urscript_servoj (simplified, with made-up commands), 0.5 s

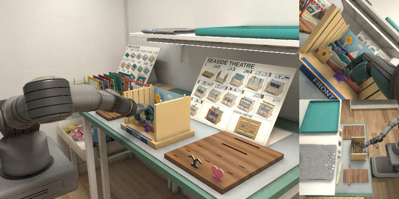R joints 90 68 87 140 -141 36 85, 487 -9 69, 38 11 -92, 92 7 38, 0, tips 14 40 101, 18 50 106, 4 49 106. Torso joints 474. Base. Camera -33 -779 445, 55 78 -29, 81 -58 -2
servoj([1.5777, 1.1793, 1.5168, 2.4367, -2.4657, 0.6271, 1.4851])
rq_move(255)
set_thumb([0.014, 0.040, 0.101])
set_index([0.018, 0.050, 0.106])
set_middle([0.004, 0.049, 0.106])
set_torso([0.474])
set_base([0.000, 0.000, 0.0000])

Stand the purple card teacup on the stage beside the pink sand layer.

servoj([1.5085, 1.1675, 1.4850, 2.4579, -2.5526, 0.7327, 1.4763])
set_thumb([0.014, 0.048, 0.097])
set_index([0.018, 0.044, 0.104])
set_middle([0.004, 0.044, 0.104])
